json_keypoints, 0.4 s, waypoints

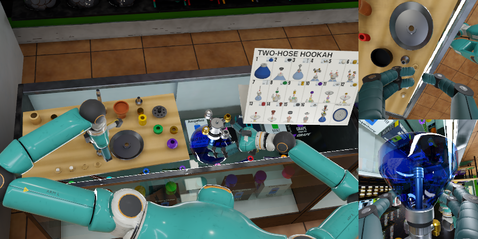R 408 32 86, 9 90 -42, -100 9 -2, 91, tips 0 -52 146, 12 63 147, -12 49 147. L 246 392 103, 1 -1 -100, -72 -70 0, 12, tips 0 15 130, 12 -14 130, -12 -14 131. Base. Camera -257 95 1190, 54 6 -84, 22 -97 7
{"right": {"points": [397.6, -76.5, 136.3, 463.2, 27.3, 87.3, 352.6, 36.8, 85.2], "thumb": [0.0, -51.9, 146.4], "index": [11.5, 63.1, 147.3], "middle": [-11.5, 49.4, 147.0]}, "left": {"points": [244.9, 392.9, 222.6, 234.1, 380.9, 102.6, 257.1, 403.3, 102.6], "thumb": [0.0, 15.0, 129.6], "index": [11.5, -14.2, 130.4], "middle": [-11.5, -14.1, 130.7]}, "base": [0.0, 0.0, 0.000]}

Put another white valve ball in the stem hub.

{"right": {"points": [397.9, -75.3, 129.5, 455.4, 28.9, 78.8, 359.2, 36.6, 77.5], "thumb": [0.0, -33.8, 145.9], "index": [11.5, 50.0, 149.4], "middle": [-11.5, 34.8, 146.7]}, "left": {"points": [195.0, 496.4, 161.9, 184.2, 484.8, 41.9, 207.2, 507.2, 41.9], "thumb": [0.0, 15.3, 129.7], "index": [11.5, -13.9, 130.3], "middle": [-11.5, -13.7, 130.7]}, "base": [-0.1, 0.0, 0.000]}
